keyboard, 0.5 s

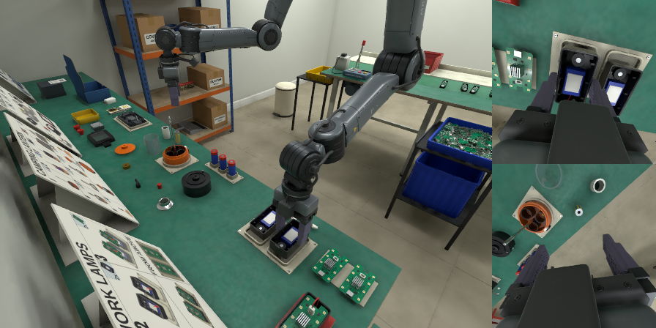R -270 365 964, 0 100 0, -18 0 98, 94. L 114 517 441, 0 100 -7, -71 4 70, 56. Base. Camera 575, 0 57 82, 100 0 0

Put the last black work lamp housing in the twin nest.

L> f6 s2 x4
